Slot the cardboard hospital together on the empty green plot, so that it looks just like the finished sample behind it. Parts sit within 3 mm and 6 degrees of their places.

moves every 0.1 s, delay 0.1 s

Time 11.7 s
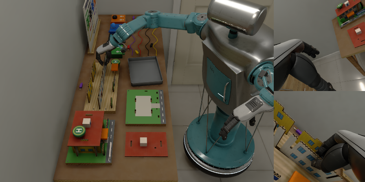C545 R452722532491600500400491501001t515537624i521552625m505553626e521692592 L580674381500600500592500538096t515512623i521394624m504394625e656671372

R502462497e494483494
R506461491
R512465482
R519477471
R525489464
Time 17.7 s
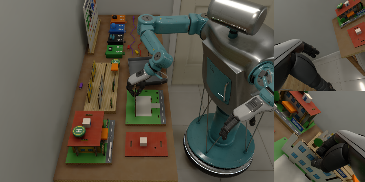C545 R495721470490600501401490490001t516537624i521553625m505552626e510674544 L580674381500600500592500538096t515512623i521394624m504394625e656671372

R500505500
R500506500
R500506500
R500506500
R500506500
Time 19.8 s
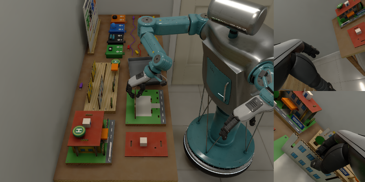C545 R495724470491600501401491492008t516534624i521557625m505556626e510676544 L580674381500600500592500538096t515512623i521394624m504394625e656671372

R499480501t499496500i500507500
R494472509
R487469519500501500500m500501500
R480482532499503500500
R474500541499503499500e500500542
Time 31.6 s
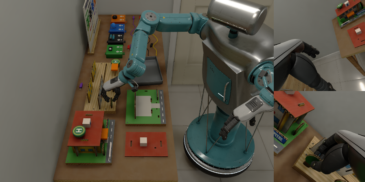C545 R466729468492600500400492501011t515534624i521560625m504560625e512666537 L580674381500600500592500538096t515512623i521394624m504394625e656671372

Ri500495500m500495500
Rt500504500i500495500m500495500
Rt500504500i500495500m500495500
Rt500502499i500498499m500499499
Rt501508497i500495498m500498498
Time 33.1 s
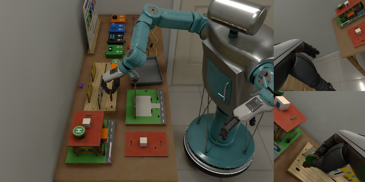C545 R467712467491600500400491501001t515538624i521554625m505554625e514659538 L580674381500600500592500538096t515512623i521394624m504394625e656671372

R535472491e508479495
R545485487e509481492
R551494485
R553498485
R553500485
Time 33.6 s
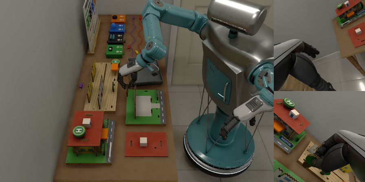C545 R489702462491600500400491501001t515538624i521554625m505554625e518649536 L580674381500600500592500538096t515512623i521394624m504394625e656671372

R553501485
R552504486e513493475
R549508486e514494475
R541519489
R530531492e502519478 Le501500500
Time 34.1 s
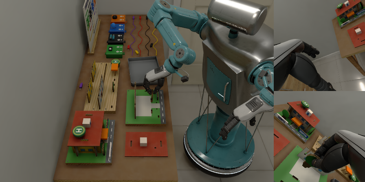C545 R517704454491600500400491501001t515538624i521554625m505554625e524645524 L580674381500600500592500538096t515512623i521394624m504394625e656671372

R517538495e493533485
R507540498e489542490
R502535499e491539493
R500526500e494531496
R500513500e497516499
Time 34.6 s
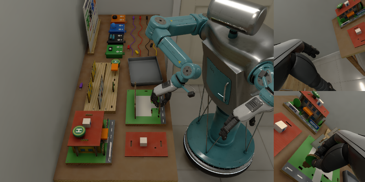C545 R523723452492600500400492501001t515538624i521554625m505554625e521661516 L580674381500600500592500538096t515512623i521394624m504394625e656671372

Rm500494497e499506500
R500501500
hold
hold
R500502500500498500500
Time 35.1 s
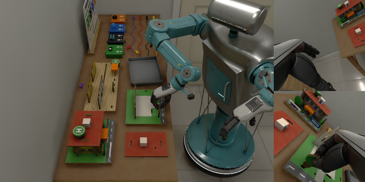C545 R523725452492600500400492501001t515538624i521554625m505554625e521666516 L580674381500600500592500538096t515512623i521394624m504394625e656671372

R500504500500497500500
R499505500500498500500
R499505500500499500500e499508499
R500505500e498509500
R500506500
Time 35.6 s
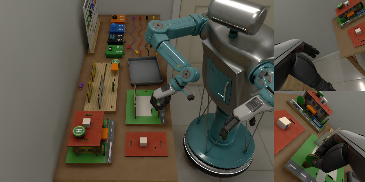C545 R523728452492600500400492498001t515538624i521554625m505554625e520668517 L580674381500600500592500538096t515512623i521394624m504394625e656671372

R500506500
R500506500e499509500
R500504500e499509500
R500503500
hold
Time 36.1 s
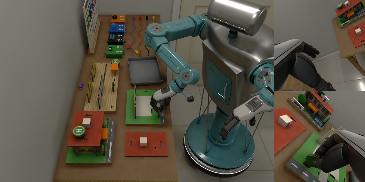C545 R523730452492600500400492498001t515538624i521554625m505554625e519672517 L580674381500600500592500538096t515512623i521394624m504394625e657671372

hold
Rt501507498i500496499m500497499
R500501500t500499500i500499500m500499500
Ri500501500m500501500
R500501500t500499500i500502500m500502500
Rt500499500i500503500m500503500
Rt500498500i500503500m500503500
R500499500t500493500i500507500m500508500
R500491500t500494500
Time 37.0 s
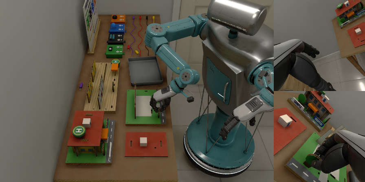C545 R523730452492600500400492498007t515535624i521557625m505557625e519672517 L580674381500600500592500538096t515512623i521394624m504394625e657671372

R500481501i500505500e502483501
R494471505e501471508
R486465511e498470516
R475473520
R465487528500501500500
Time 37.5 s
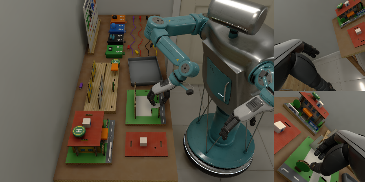C545 R520719454491600500400491498019t515529624i521564625m504564625e519662521 L580674381500600500592500538096t515512623i521394624m504394625e656671372

R459495532
R458498532
R459499533500501500500e492498541
R459499533
R459498533500501500500
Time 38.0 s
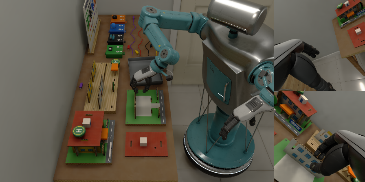C545 R499715471492600500400492499019t515529624i521564625m505564625e512661542 L580674381500600500592500538096t515512623i521394624m504394625e656671372

R458499533
R458499532500501501500
R459499532
R462503531500501500500
R466509528500501500500
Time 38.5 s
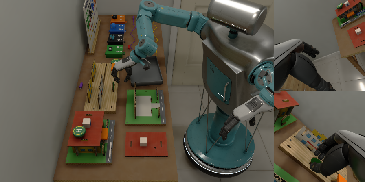C545 R477714488491600500400491500019t515529624i521564625m505564625e511663562 L580674381500600500592500538096t515512623i521394624m504394625e656671372

R477515518
R489518508
R497513501
hold
hold
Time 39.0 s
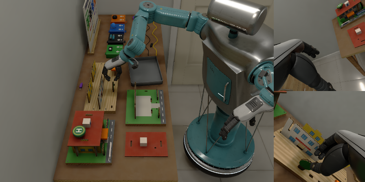C545 R466721496491600500400491501019t515529624i521564625m505564625e511668568 L580674381500600500592500538096t515512623i521394624m504394625e656671372

R500500500
hold
R500506500
R501514500
R501517500
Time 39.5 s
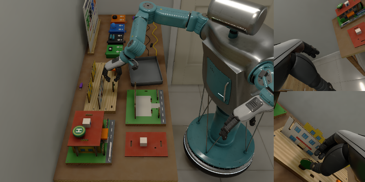C545 R466723496491600500400491501019t515529624i521564625m504564625e511669568 L580674381500600500592500538096t515512623i521394624m504394625e656671372

R500516500
R500510499
hold
R500501500
hold
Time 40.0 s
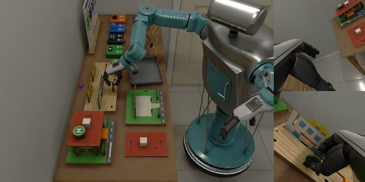C545 R467729496491600500400491501019t515529624i521564625m504564625e511672567 L580674381500600500592500538096t515512623i521394624m504394625e656671372

Rt500501500i500499500m500498500
Rt500504500i500496500m500495500
hold
Rt500504500i500495500m500495500
Rt500503500i500495500m500495500
Rt500503500i500495500m500495500
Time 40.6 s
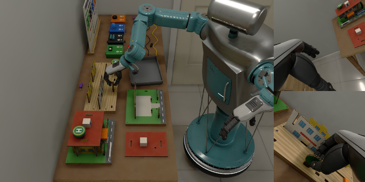C545 R467729496491600500400491501010t515534624i521559625m505558626e511672567 L580674381500600500592500538096t515512623i521394624m504394625e656671372

Rt500503500i500495500m500495500
Rt500503501i500495500m500495500
Rt500499500m500498500
R500500500t500505498i500497498m500499498
Rt501512496i500494497m500498498
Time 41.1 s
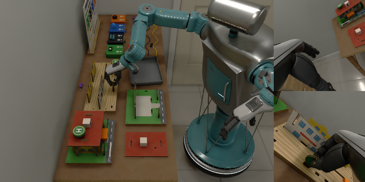C545 R467729496491600500400491501004t515534625i521553626m504553626e511672567 L580674381500600500592500538096t515512623i521394624m504394625e656671372

Rt502517494i499493496m500496497
Rt502515495
R500499500i499491497m500494498
R500491500e501492500
R500480500
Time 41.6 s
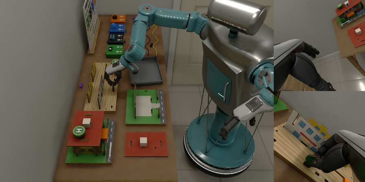C545 R466728496491600500400491501001t515537624i521554625m504553625e511672567 L580674381500600500592500538096t515512623i521394624m504394625e656671372

R501469500500499500500t501514495
R501461500500498500500
R505459500500494500500
R511462500500489500500e506482511
R515474500500485500500
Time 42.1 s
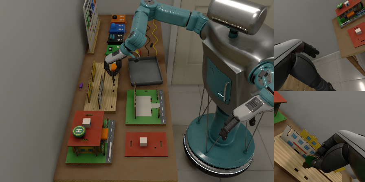C545 R468710496491600499401491495001t515537624i521553625m504553626e512665570 L580674381500600500592500538096t515512623i521394624m504394625e656671372

R516488500500483500500
R516496500500482500500
R516498500500482500500
R517499500500482499500
R517499500500482499500
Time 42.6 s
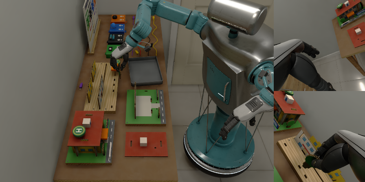C545 R477704496491600497407490463001t515537624i521553625m504553626e515662579 L580674381500600500592500538096t515512623i521394624m504394625e656671372

R517499500500482500500
R517498500500482500500e506502514
R517499500500482499500e506501513
R517499500500482499500e506501513
R516499500499482500500
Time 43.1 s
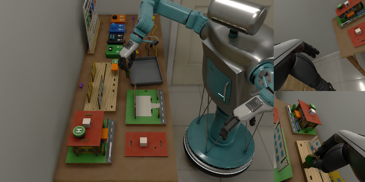C545 R486704496493600494425491435001t515537624i521553625m504553626e519664587 L580674381500600500592500538096t515512623i521394624m504394625e656671372

R516498499499482500500
R517498500500482499500
R517498500500482499500
R516499500500482500500
R517499500500482500500
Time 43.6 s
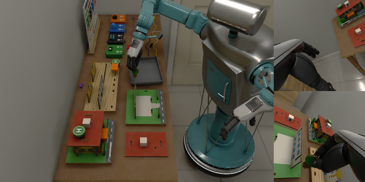C545 R495703496495600492451491413001t515537624i521553625m504553626e521666592 L580674381500600500592500538096t515512623i521394624m504394625e657671372

R517498499500482500500
R517499499500482499500
R516501500500482499500e501501502
R516504500500482500500
R514516500500484500500
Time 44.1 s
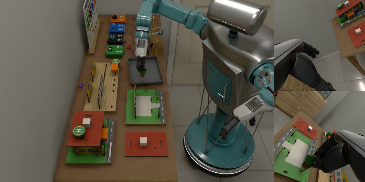C545 R504703496498600491482490402001t515537624i521553625m504553626e522668594 L580674381500600500592500538096t515512623i521394624m504394625e657671372

R512532500500487499500
R507540500500493499500
R503540500500497500500
R501533500
R500525500e500506500
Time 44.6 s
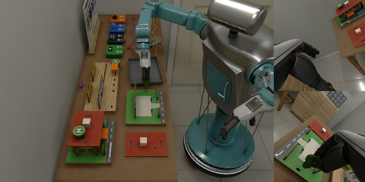C545 R509720496500600491499491400001t515537624i521553625m504553626e521675594 L580674381500600500592500538096t515512623i521394624m504394625e657671372

R500515500
hold
hold
hold
R500501500500496500500
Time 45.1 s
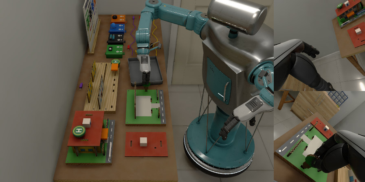C545 R509725496500600491498491400001t515537624i521553625m504553626e521677594 L580674381500600500592500538096t515512623i521394624m504394625e656671372

R500503500499492499500
hold
hold
hold
hold
R500501500499500501500
